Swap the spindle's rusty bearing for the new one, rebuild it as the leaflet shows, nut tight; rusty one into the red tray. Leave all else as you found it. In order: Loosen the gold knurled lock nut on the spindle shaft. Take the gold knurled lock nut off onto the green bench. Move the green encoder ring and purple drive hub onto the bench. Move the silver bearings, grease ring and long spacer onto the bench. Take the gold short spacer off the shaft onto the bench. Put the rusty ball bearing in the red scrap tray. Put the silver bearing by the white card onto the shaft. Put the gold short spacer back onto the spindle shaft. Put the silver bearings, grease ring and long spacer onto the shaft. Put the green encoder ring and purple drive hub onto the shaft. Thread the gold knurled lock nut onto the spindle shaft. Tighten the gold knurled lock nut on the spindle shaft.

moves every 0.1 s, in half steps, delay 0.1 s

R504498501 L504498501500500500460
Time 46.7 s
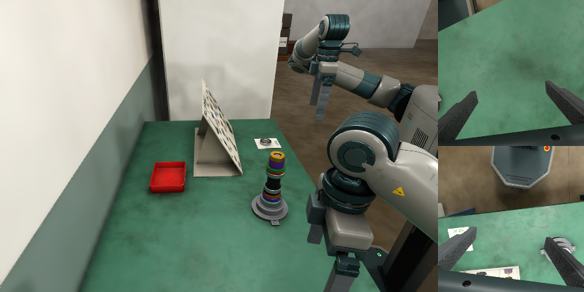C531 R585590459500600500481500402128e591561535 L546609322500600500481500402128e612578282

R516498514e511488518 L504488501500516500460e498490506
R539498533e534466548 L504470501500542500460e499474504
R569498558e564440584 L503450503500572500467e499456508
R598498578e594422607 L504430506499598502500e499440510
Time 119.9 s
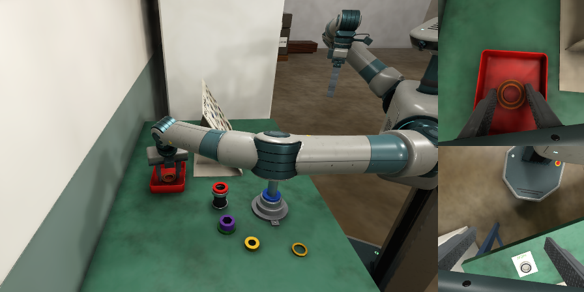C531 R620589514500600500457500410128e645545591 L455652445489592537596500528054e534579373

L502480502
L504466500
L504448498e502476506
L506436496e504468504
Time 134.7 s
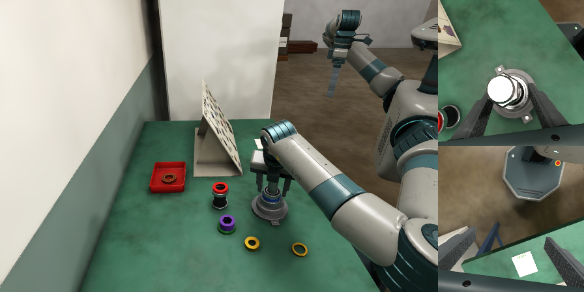C531 R620589514500600500457500410128e645545591 L544635409511592537595500470064e575582309

L506382502
L504378502
L504378502
L504378502
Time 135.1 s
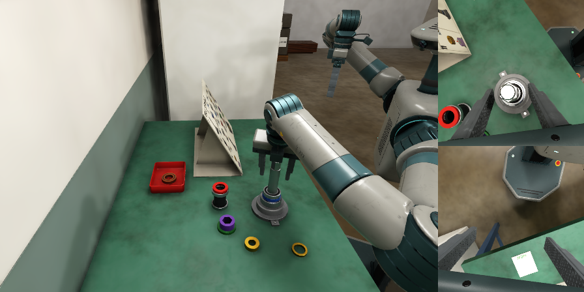C531 R620589514500600500457500410128e645545591 L544618409511592537595501470064e574577311

L511390483e497462510
L522412452
L535446414
L543482387
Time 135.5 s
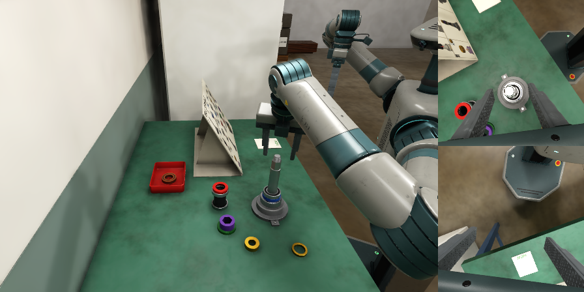C531 R620589514500600500457500410128e645545591 L544601408511592537595500470064e573571312

L546514375
L545540377
L543560389
L539576405
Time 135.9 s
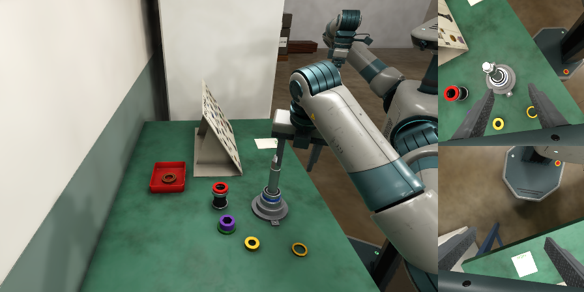C531 R620589514500600500457500410128e645545591 L551599388511592538595501470064e584582303

L532588422e575590468
L527600440e570584475
L517606457e568574479
L512612471e561564485
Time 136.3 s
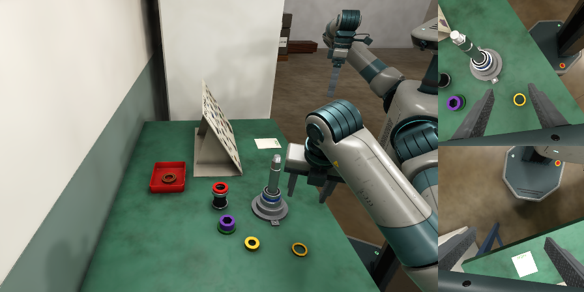C531 R620589514500600500457500410128e645546591 L556613374511592537595501470064e597598297

L509614481e557554488
L509614489e555548490
L506606494e549538492
L504594498e538530495
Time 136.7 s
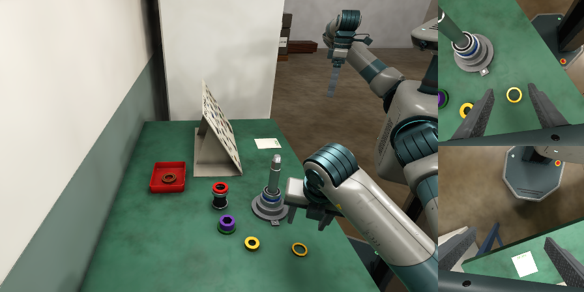C531 R620589514500600500457500410128e645546591 L558632370512592537595500470064e607608295

L504568500
L504538502
L502514502
hold
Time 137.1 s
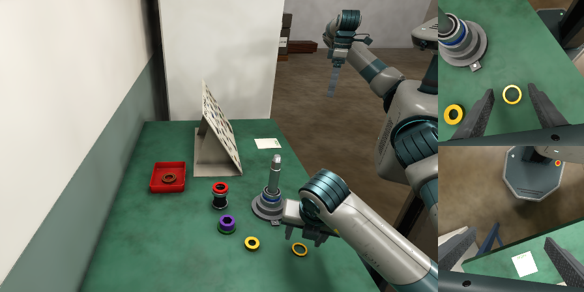C531 R620589514500600500457500410128e645546591 L558645370512592537595500470064e612612294

hold
hold
L502508500
L502518500
L504526500
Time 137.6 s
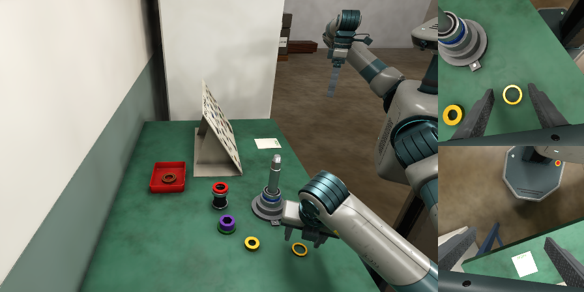C531 R620589514500600500457500410128e645546591 L558646370511592537595500470064e612612294

L504530502
L504530502
L504528502e506510500
L504520502
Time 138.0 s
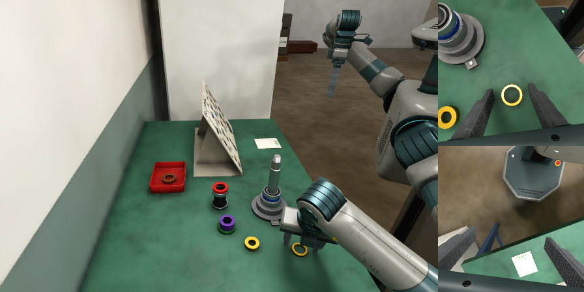C531 R620589514500600500457500410128e645546591 L558651370512592537595500470064e614612294

hold
hold
L502498500
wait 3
L502498500500500500460
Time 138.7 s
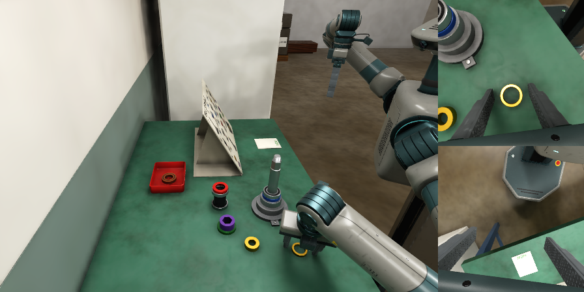C531 R620589514500600500457500410128e645546591 L558653370511592537595500470064e615613294

L502498500500500500460
L502498500500500500460
L502498500500500500490
L502492500500500500490
L502470500500500500490
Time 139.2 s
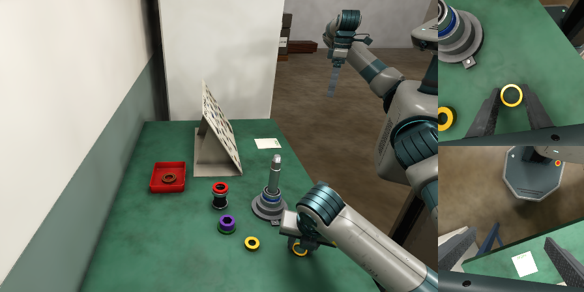C531 R620589514500600500457500410128e645546591 L558653370512592537595500470041e615613294

L502442500
L502422502e474482502
L504418502e474482502
L504440502e476486504
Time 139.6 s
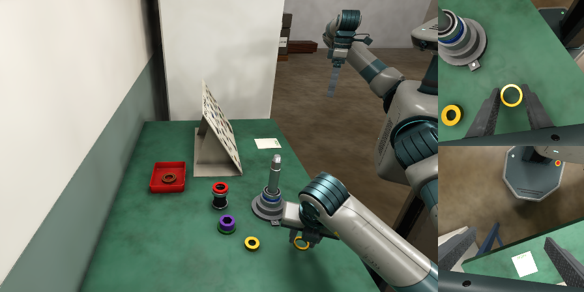C531 R620589514500600500457500410128e645546591 L558645370511592537595500470041e613612294

L504466502
hold
hold
hold
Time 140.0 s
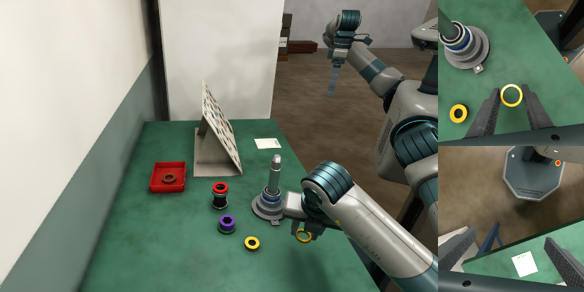C531 R620589514500600500457500410128e645546591 L558639370512592537595500470041e610610294

L502468500
L500436502
L499396508e451462508
L499374516e435448513
L494362532
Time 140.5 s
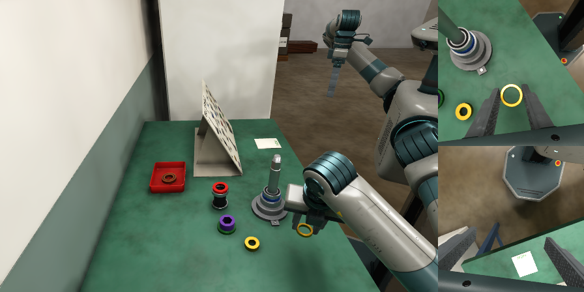C531 R620589514500600500457500410128e645546591 L558631370511592537595500470041e607607294

L486362547
L479372567
L475386586
L470410606
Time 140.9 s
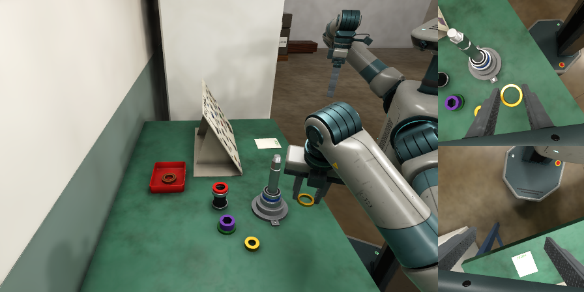C531 R620589514500600500457500410128e645546591 L556610376511592537595500470041e594594298

L465430620
L460454631e417398564
L460472633
L465498614
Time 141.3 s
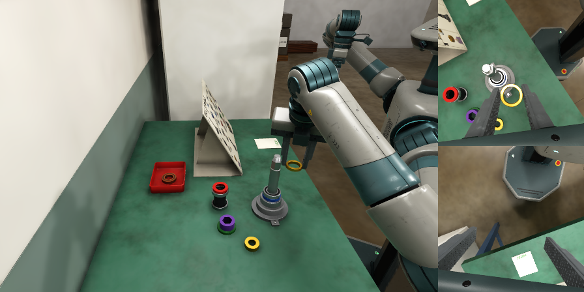C531 R620589514500600500457500410128e645546591 L550597394512592536595499469041e579577307

L474518584
L486522547
hold
hold
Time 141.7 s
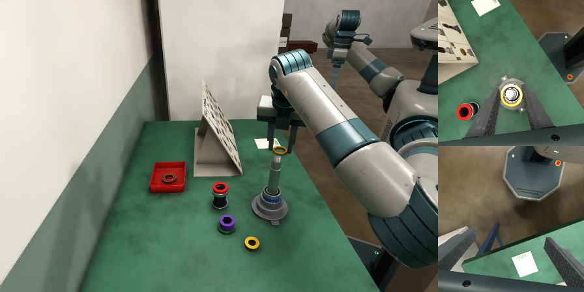C531 R620589514500600500457500410128e645545591 L545598410512592536595500470041e571568315

L502500500
hold
hold
hold
L502502500
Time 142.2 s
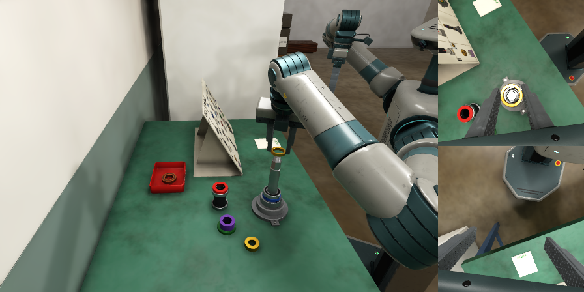C531 R620589514500600500457500410128e645545591 L544599411512592537595500470041e571568315

L502508498
L502522498
L502536500
L504552500
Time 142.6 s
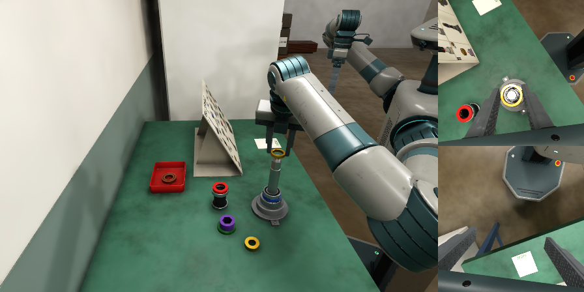C531 R620589514500600500457500410128e645545591 L544601411512592537595500470041e571569314

L504564500
L504578500
L502590500
L502598500
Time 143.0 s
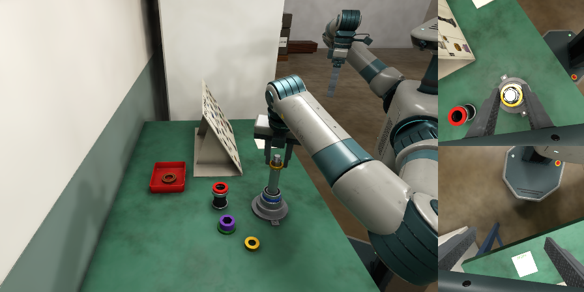C531 R620589514500600500457500410128e645545591 L544612411512592537595500470041e572573313

L502598500
L502584500
L502566502
L502548500
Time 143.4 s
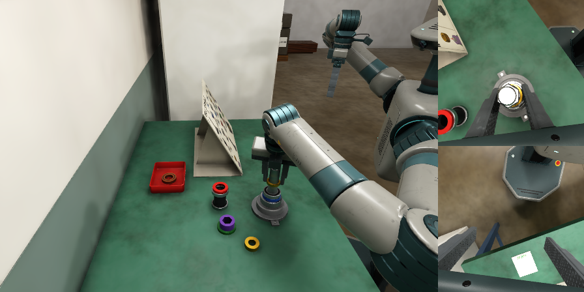C531 R620589514500600500457500410128e645545591 L544628411512592537595500470041e574579311

L504536500
L502522500
hold
hold
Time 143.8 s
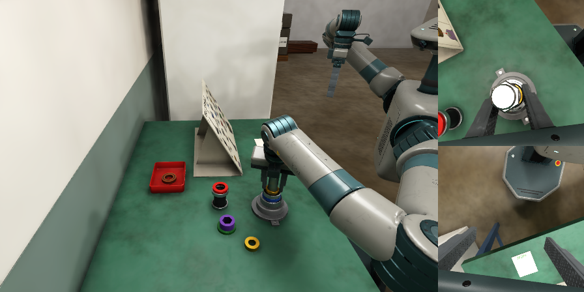C531 R620589514500600500457500410128e645545591 L544634411512592537595500470041e574582310

hold
hold
L504500500500500500537
hold
L504498500
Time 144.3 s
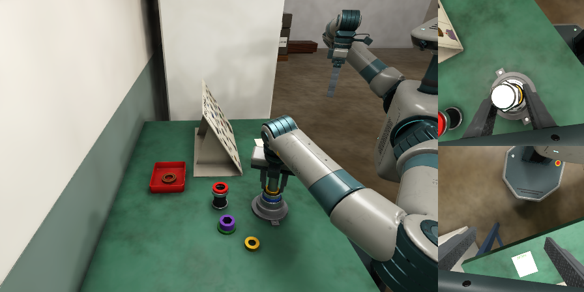C531 R620589514500600500457500410128e645545591 L544634410512592537595500470061e574582310

hold
L502482500
L502460500
L500430500e493474508
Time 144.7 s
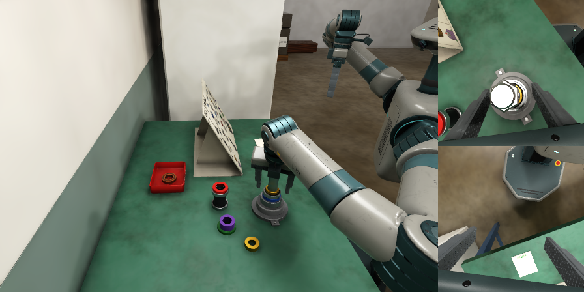C531 R620589514500600500457500410128e645545591 L544633410512592537595500470078e574582310

L500406502e491466509
L502394502e487462515
L504390502e487458517
L504388502
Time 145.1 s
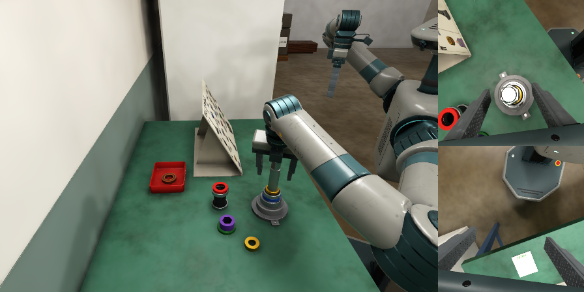C531 R620589514500600500457500410128e645545591 L544619410511592537595500470078e574577311

L502388502
L486398503496500502500
L456420505490500503500
L421450508484502505500
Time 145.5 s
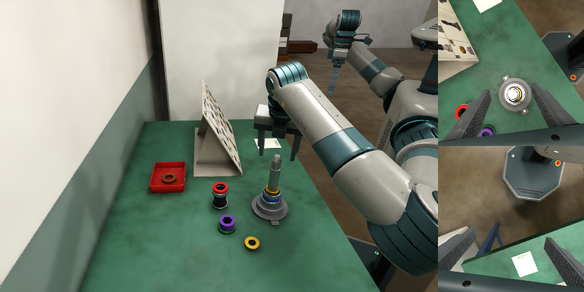C531 R620589514500600500457500410128e645545591 L543601410511592536595500470078e571570314

L393482510481500507500
L379510511479500506500e444454572
L375532511477500508500
L383550509475500510500
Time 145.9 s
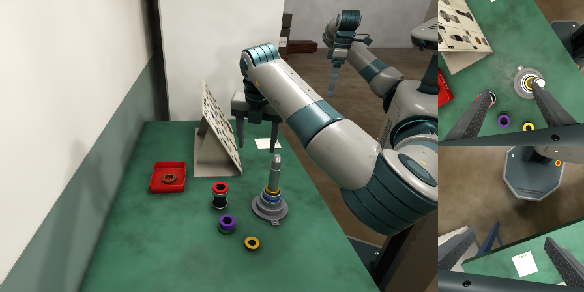C531 R620589514500600500457500410128e645545591 L526598412509596527595499469078e563562324

L397566508475500510500
L415580508477500510500
L435590505477500508500
L452596502479500508500e469512538
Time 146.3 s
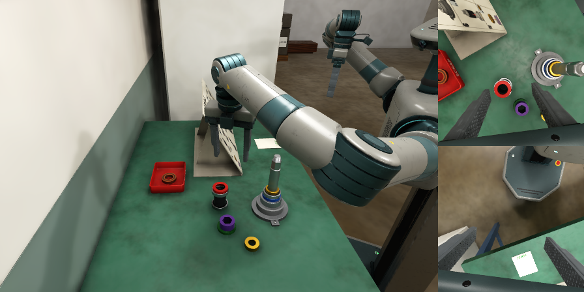C531 R620589514500600500457500410128e645545591 L509609414505599514595499469078e555559335

L466600495481500509500e476516528
L477596492483500509500
L489586491485500507500
L496564494
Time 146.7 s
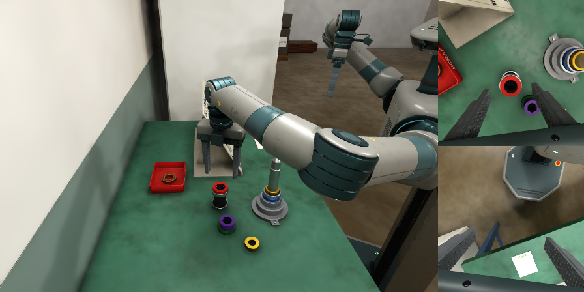C531 R620589514500600500457500410128e645545591 L503625413501600503595500469078e551561340

L500538498
hold
hold
hold
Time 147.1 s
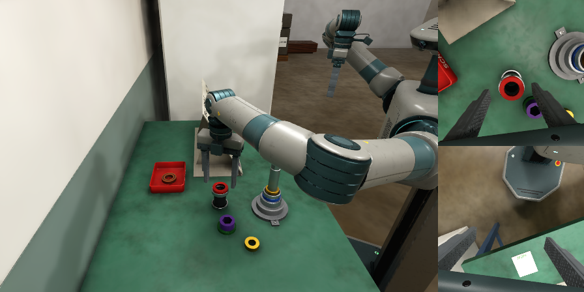C531 R620589514500600500457500410128e645545591 L502632412500600500595500469078e550564341

hold
L502526500
L502556498
L502588498
L504596498e490532503
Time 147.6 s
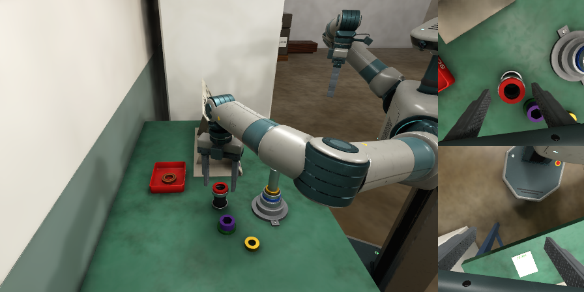C531 R620589514500600500457500410128e645545591 L502637412500600500595500469078e549566341

L506582500
L506560500
L504540500
L504532500
